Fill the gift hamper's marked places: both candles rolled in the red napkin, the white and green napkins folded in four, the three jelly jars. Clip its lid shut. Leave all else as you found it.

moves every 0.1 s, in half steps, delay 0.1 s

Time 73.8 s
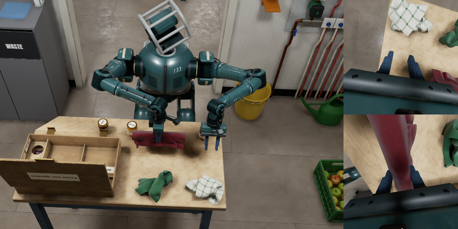C549 R495868536499600497497497400042e429811573 L557862515498594465400498503036e611818586

R428474493
R420492495e441502522
R417496497e441502525
R417496497e443506526
R418500496e445512525
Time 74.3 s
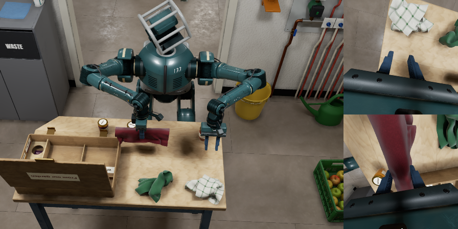C549 R476861534499600497498497400042e414810579 L557862515497594465400498503036e611818587

R418502494e450514525
R418500494e451512528
R418496496e454512529
R419496498e458512527
R436496498
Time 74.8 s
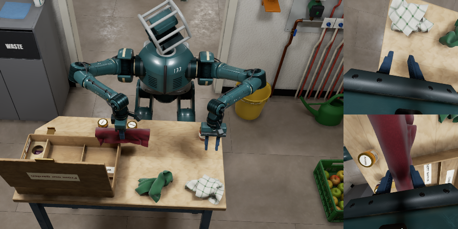C549 R451861533499600497498497400042e397815588 L557862515498594465400498503036e611818587

R468498499
hold
hold
hold
hold
